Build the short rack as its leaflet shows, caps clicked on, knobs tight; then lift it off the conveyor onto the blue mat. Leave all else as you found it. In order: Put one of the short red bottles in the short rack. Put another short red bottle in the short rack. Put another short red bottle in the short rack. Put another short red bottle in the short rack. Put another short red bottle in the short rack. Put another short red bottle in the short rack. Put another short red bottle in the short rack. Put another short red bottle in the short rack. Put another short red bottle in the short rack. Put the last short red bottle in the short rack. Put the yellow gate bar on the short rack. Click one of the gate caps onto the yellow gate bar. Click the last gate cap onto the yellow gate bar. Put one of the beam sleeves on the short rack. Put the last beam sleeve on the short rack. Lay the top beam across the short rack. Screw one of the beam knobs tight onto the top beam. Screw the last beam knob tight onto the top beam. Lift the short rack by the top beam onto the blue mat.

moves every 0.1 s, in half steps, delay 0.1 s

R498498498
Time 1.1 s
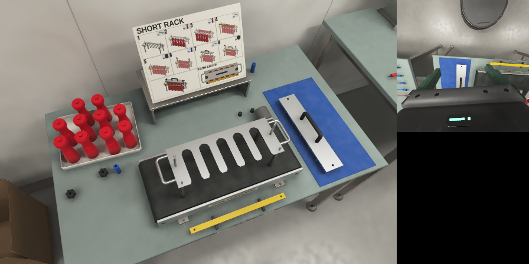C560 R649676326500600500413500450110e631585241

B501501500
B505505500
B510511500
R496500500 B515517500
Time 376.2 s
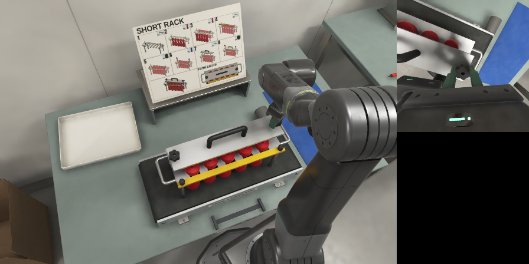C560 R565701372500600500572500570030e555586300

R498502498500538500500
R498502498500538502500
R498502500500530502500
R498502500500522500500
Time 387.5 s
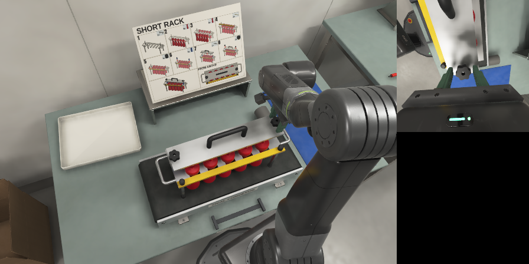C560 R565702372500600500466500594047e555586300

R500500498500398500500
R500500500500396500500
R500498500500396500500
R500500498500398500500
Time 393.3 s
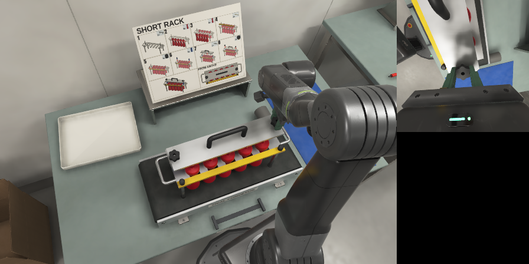C560 R565702372500600500490500600031e555586300

R500498498500576502500
R500498496500576502500
R500498496502578502500
R500498498502578502500
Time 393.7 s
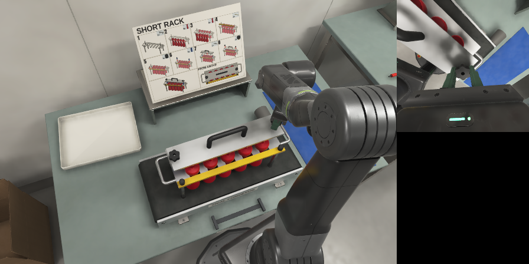C560 R565702372500600500546500589031e555586300

R500498498500576500500
R500498498500572500500
R500498496500560500500
R500498496500544500500
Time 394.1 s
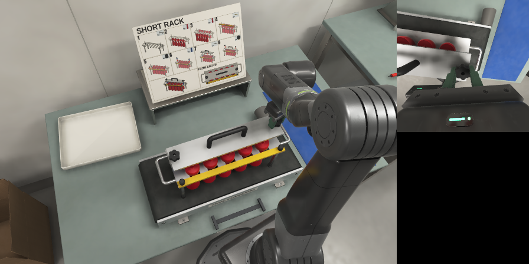C560 R565702372500600500586500551031e555586300

R500498496500524500500
hold
hold
R500498496500498500516
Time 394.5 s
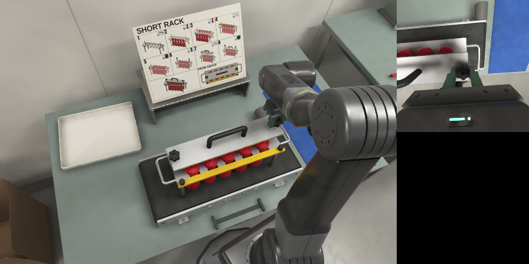C560 R565702372500600500593500536031e555586300

hold
hold
hold
R500500498500496500500
R500502498500484500500
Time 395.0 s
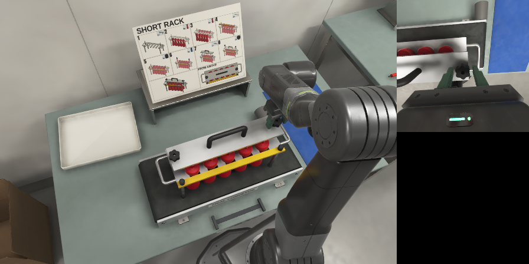C560 R565702372500600500593500537047e555586300

R498502500500470500500
R498500500500458500500
R500498498502448500500
R500498498502428500500
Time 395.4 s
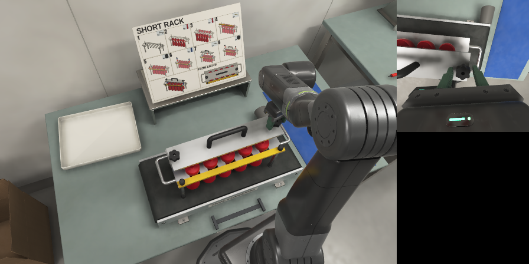C560 R565703372500600500583500555047e555586300

R500498498500408500500
R498498500500398500500
R498498500500396500500
R500498498500398500500
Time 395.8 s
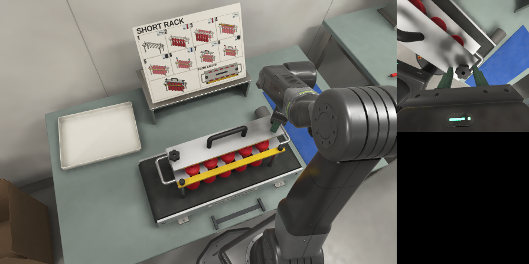C560 R565702372500600500533500594047e555586300

R500500498500398500500
R498500498500396500500
R498500500500396500500
R500500498500398500500
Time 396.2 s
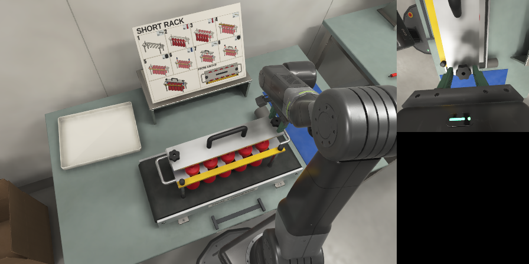C560 R565702372500600500457500590047e555586300

R500500498500398500500
R500498498502398500500
R500498498502396500500
R500498498500396500500
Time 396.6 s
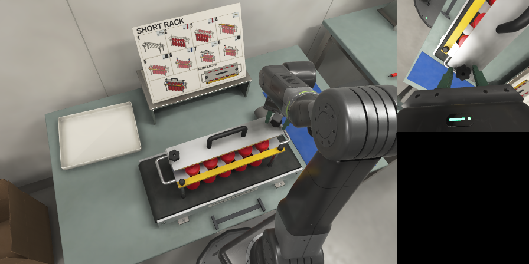C560 R565702372499600500406499534047e555586300

R500498498500398500500
R500500500500398500500
R498500500500396498500
R498500500502396498500
